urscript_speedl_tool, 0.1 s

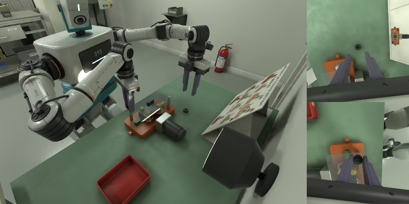R -111 461 523, -1 100 1, -57 -1 82, 26. L 170 434 611, 0 100 0, 71 0 -71, 40. Base. Camera 575, -1 64 77, 100 1 0

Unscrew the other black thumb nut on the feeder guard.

speedl(in_tool([0.000, 0.000, 0.000, 0.00, 0.00, 0.00]), a=5) # right
rq_move(210) # right
speedl(in_tool([0.000, 0.000, 0.000, 0.00, 0.00, 0.00]), a=5) # left
rq_move(175) # left
set_base([0.000, 0.000, 0.00])
